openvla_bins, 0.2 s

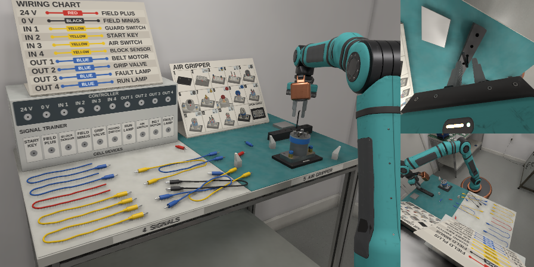R 392 -78 1365, -7 97 23, 92 15 -36, 23. Base. Camera 485, 2 -94 -35

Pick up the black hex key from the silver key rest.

128 129 128 128 128 128 1 128 128 128
